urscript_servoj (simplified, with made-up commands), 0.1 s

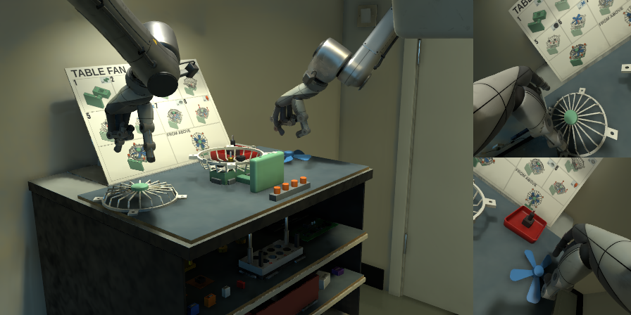R joints 73 57 -118 98 12 -33 109, 663 -261 73, 0 0 -100, 99 13 0, 23, tips 15 23 123, 17 78 124, 7 47 80, -11 44 71. L joints 77 54 -116 110 23 -55 118, 643 208 113, 0 0 -100, -99 -13 0, 73, tips 9 10 133, 16 -112 134, 7 -47 80, -11 -44 71. Torso joints 833. Camera -245 675 346, 75 -62 -25, -64 -77 -2
right: servoj([1.2739, 1.0027, -2.0610, 1.7120, 0.2158, -0.5692, 1.9080])
right: rq_move(198)
right: set_thumb([0.015, 0.023, 0.123])
right: set_index([0.017, 0.078, 0.124])
right: set_middle([0.007, 0.047, 0.080])
right: set_ring([-0.011, 0.044, 0.071])
left: servoj([1.3489, 0.9454, -2.0161, 1.9196, 0.3970, -0.9542, 2.0594])
left: rq_move(75)
left: set_thumb([0.009, 0.010, 0.133])
left: set_index([0.016, -0.112, 0.134])
left: set_middle([0.007, -0.047, 0.080])
left: set_ring([-0.011, -0.044, 0.071])
set_torso([0.833])

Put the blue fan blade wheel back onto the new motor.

right: servoj([1.2344, 0.9794, -2.0410, 1.6781, 0.1945, -0.5692, 1.9137])
right: rq_move(197)
right: set_index([0.017, 0.079, 0.124])
left: set_thumb([0.008, 0.010, 0.133])
left: set_index([0.017, -0.111, 0.134])
